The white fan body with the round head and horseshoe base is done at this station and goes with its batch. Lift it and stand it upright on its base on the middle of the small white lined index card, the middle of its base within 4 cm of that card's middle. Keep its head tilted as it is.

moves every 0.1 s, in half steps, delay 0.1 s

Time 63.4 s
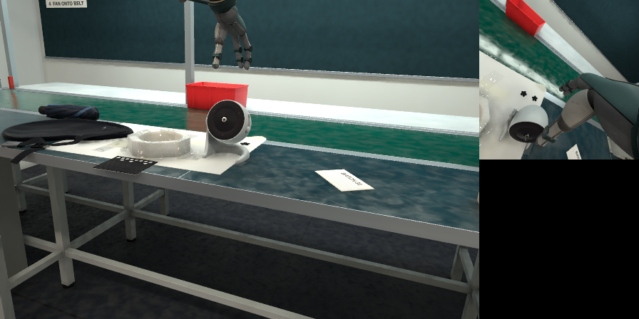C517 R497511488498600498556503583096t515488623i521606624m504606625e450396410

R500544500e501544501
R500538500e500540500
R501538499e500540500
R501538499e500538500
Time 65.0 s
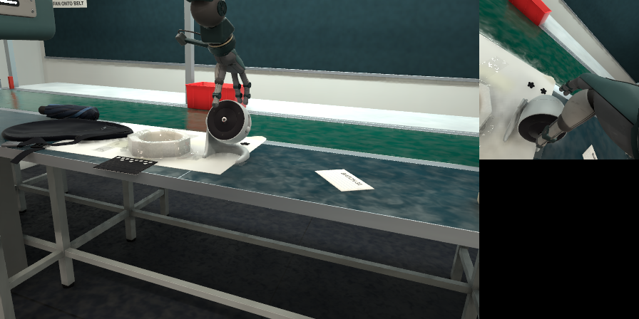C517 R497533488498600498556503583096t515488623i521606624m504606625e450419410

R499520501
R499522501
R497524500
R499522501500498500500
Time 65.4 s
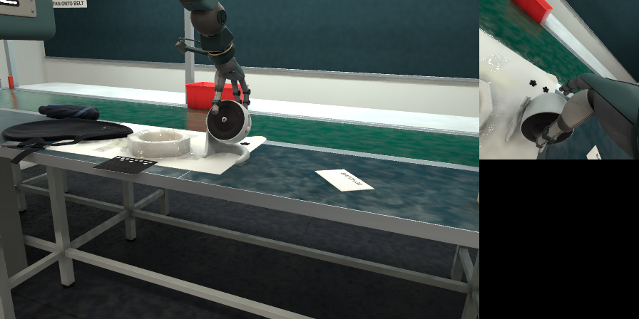C517 R497538489498600497556503583096t515488623i521606624m504606625e450422411

R499522501
R499522501
R501520501500500500500
R500518500
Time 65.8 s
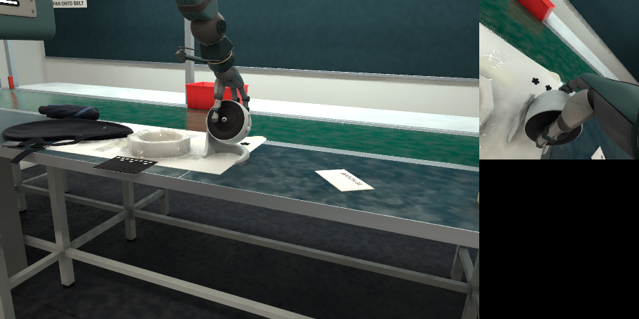C517 R497542489498600497555503583096t515488623i521606624m504606625e451426412

R499514501
R499506501
hold
hold
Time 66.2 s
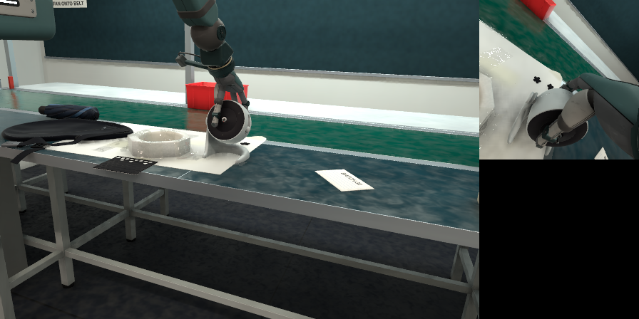C517 R497545489498600497555503583096t515488623i521606624m504606625e451428413

hold
Rt500505501i500495501m500495500
hold
Rt500505501i500493501m500495500
Rt500502500i500495500m500495500
R500500500i500495500m500495500
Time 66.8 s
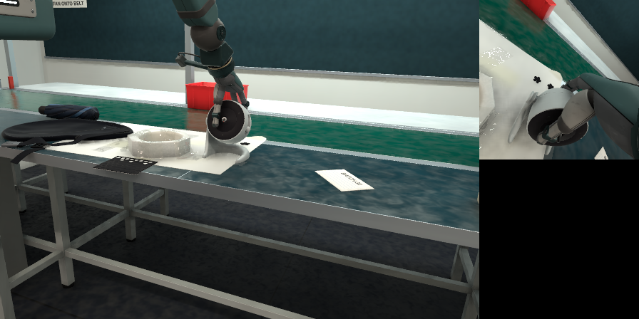C517 R497545489498600497555503583093t515492624i521598626m504601625e451428413

Rt500503501i500501500m500499500
Rt500516503i500494501m500497500
Rt501529503i499485502m500493501
Rt501537501i499478501m500488500
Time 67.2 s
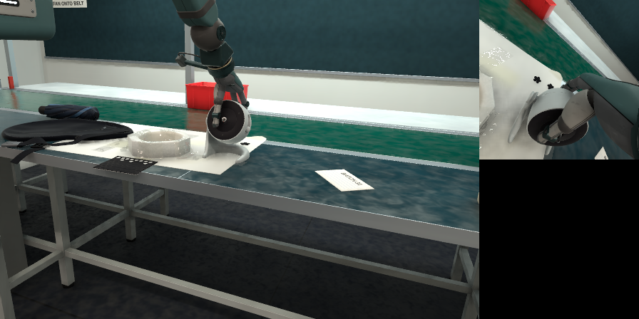C517 R497545489498600497555504583090t515493624i521597626m504600625e451428413

hold
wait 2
R501496499m501488500
R501492499
R501486501
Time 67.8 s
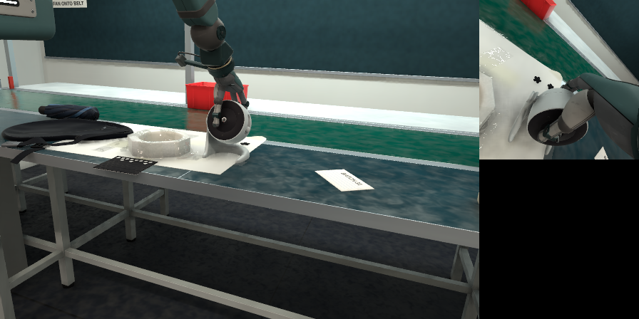C517 R497545489498600497555504583088t515495625i521596626m504599625e451428413

R500480500
R499478499
R500478497
R500480497
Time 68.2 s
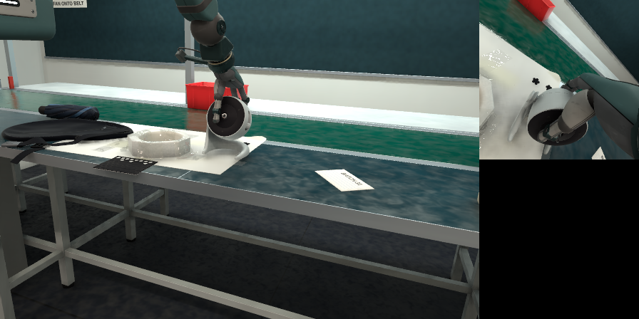C517 R497542489498600497555503583088t515495625i521596626m504599625e451426412

R501478499
R500480500
R501482499
R501482499
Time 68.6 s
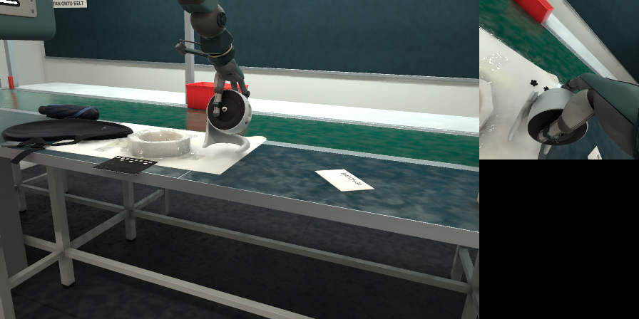C517 R497538489498600497555503583088t515495625i521596626m504599625e450423411

R501484499
R500490500
hold
hold
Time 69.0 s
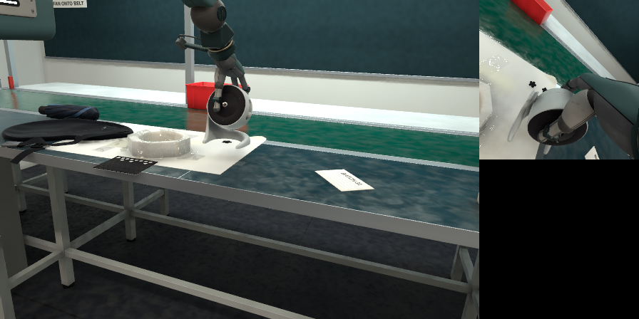C517 R497535489498600497555503583088t515495625i521596626m504599625e450421411

hold
R503498497
R507498493500502500500
R514498488
R521496484500504500500
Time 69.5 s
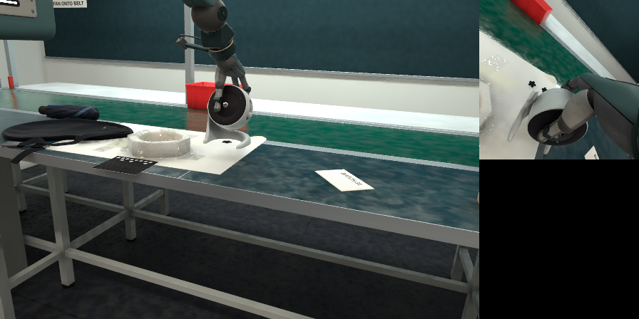C517 R498535489498600497556503583088t515495625i521596626m504599625e450421411

R529496481500506500500
R535496478500506500500
R539498474500508500500
R545500471500508500500
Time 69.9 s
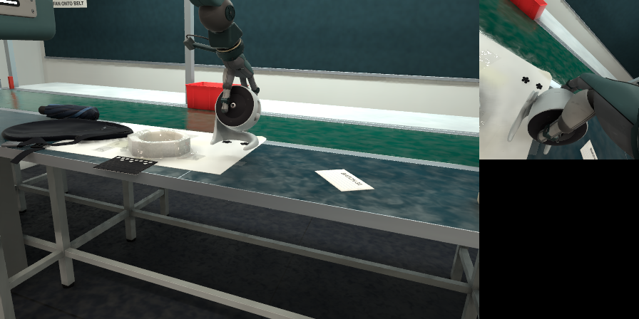C517 R504535485498600497559503581088t515495625i521596626m504599625e453421409

R548498468500510500500
R552496467500510500500
R555494467500510500500
R557496464500510500500
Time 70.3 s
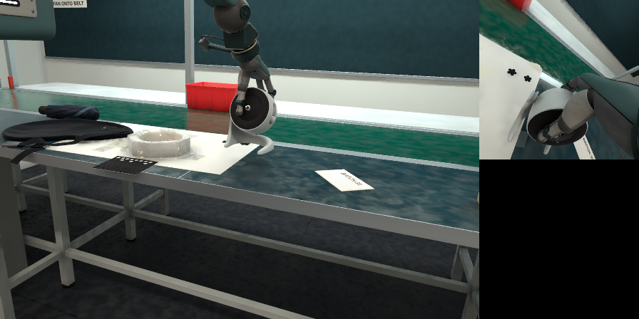C517 R514535478498600497564504576088t515495625i521596626m504599625e457422406

R560496461500512500500
R560496458500512500500
R562496457499512499500
R563498458500510497500
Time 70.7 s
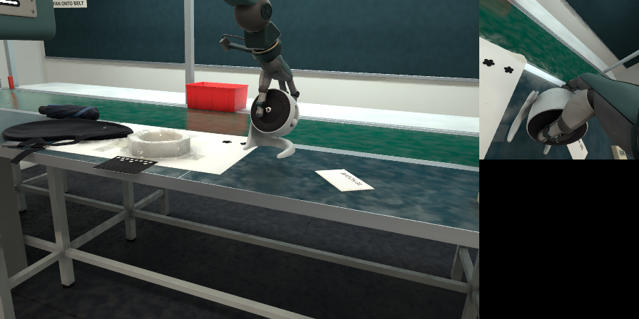C517 R526535471497600498571504570088t515495625i521596626m504599625e463423402

R563498461501512499500
R562496460500512500500
R560498461500510500500
R559500465499510499500
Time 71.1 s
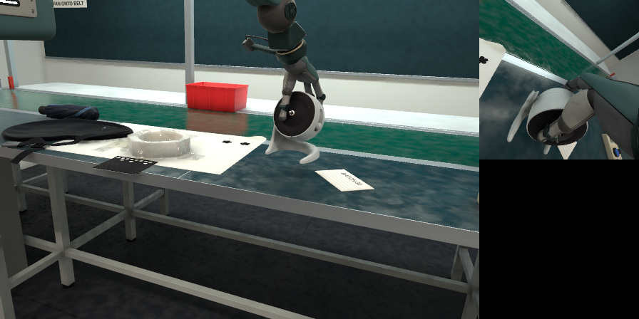C517 R540535462497600498577503564088t515495625i521596626m504599625e468426397

R558504467500510500500
R553508465500510500500
R549510467500508497500
R545512468500506497500
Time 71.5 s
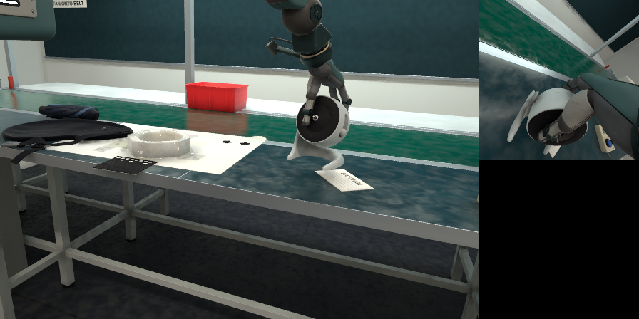C517 R552536455497600498581504558088t515495625i521596626m504599625e473432393

R539514474499506499500
R534512477500506500500
R527512481500506500500
R520510486
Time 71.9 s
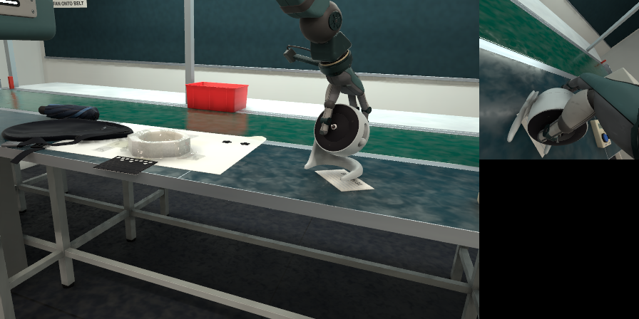C517 R560540449497600498584504554088t515495625i521596626m504599625e477439391

R513508490
R507508493
R503504497
R501500499
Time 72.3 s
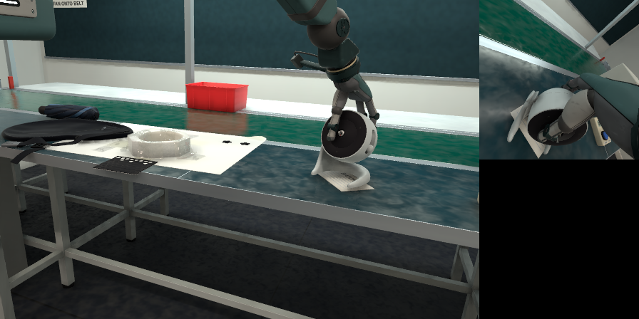C517 R563543447497600498585504553088t515495625i521596626m504599625e478443390

hold
hold
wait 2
R500498500
R500500500
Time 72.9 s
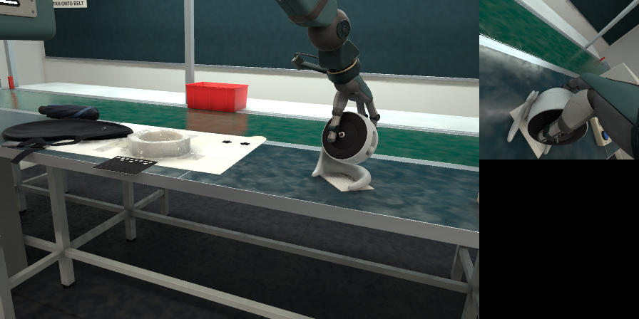C517 R564543447497600498585503553088t515495625i521596626m504599625e478444390

R499502499
R500504497
R501504499
R500502500t500534500i499479501
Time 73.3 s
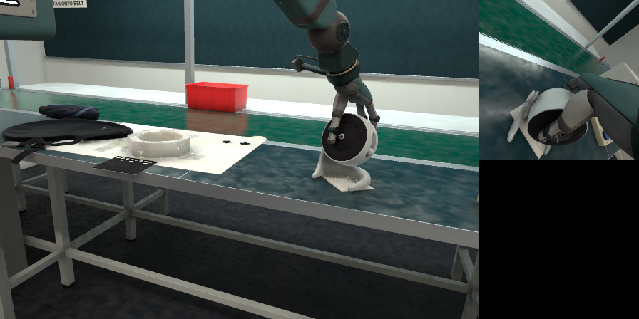C517 R564544447497600498585503553088t515495625i521596626m504599625e478445390

R500502500
hold
hold
R500504500t500525502i499484502m501490501
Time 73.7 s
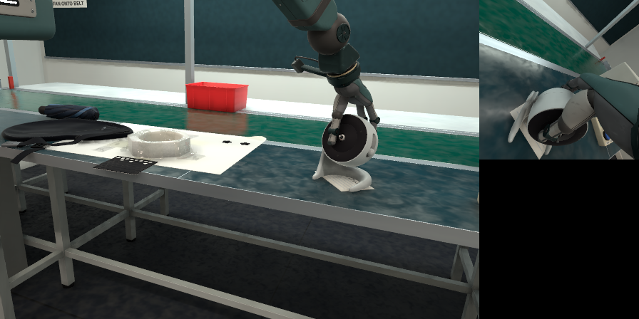C517 R564545447497600498585503553088t515495624i521596626m504599625e479446390

Rt500508502i499495501m500497501
Rt500499500i500501500m500501500
Rt500497500i500503500m500503500
Rt500496499i500504500m500505500
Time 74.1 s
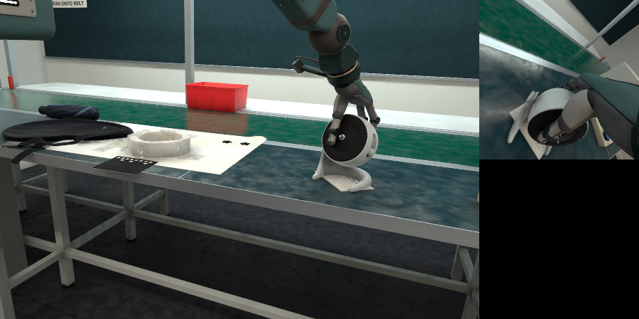C517 R564545447497600498585503553092t515492624i521598626m504600625e479446390

Rt500496499i500507499m500506500
Ri500507498
Ri500505498
Ri500501500
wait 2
R499490499
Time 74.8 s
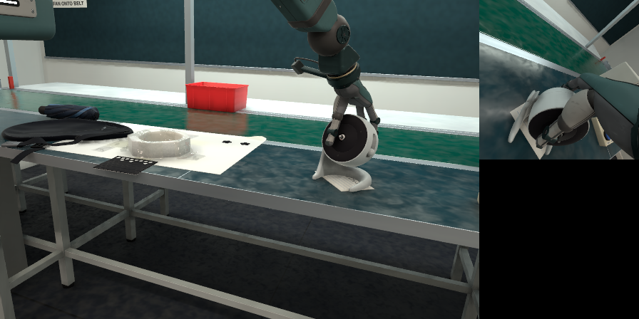C517 R564545447497600498585503553096t515488623i521606624m504607626e479446390

R499482499
R500476500
R500472500
R500462500
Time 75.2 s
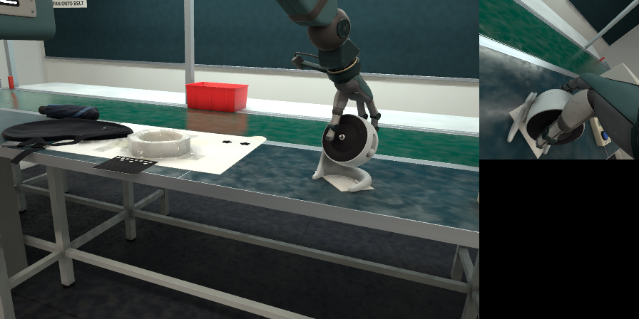C517 R564542447497600498585503553096t515488623i521606624m504607625e478443390

R499454499
R497448497
R496446496
R491444494
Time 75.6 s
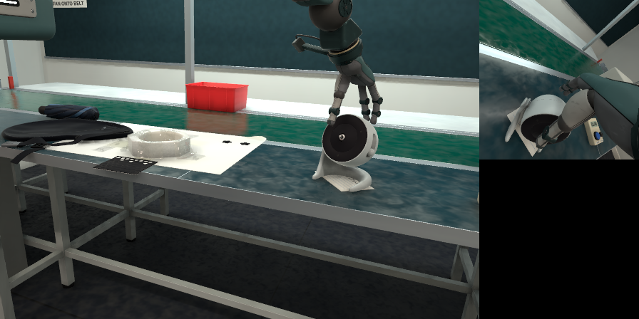C517 R564532447497600498585503553096t515488623i521606624m504607625e477435389

R486442492
R479442488
R471444483
R463450478
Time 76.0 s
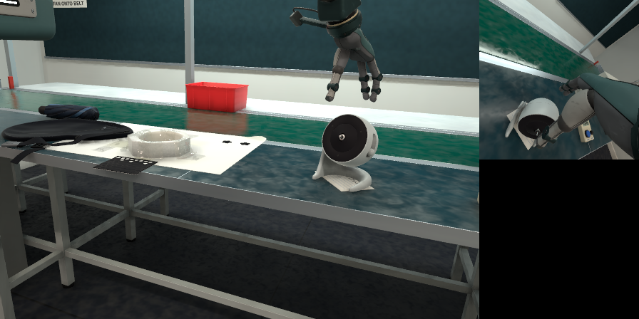C517 R561520445498600498585503553096t515488623i521606624m504607625e474423387

R456458474
R451466470
R449474467
R453482468
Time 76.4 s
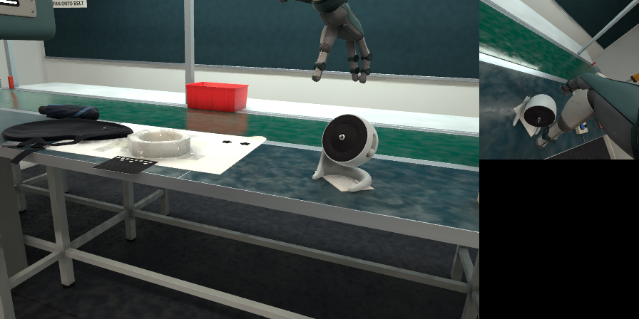C517 R551511440498600498585503553096t515488623i521606624m504607625e468408383

R460488472
R469494478
R477498483
R489500492
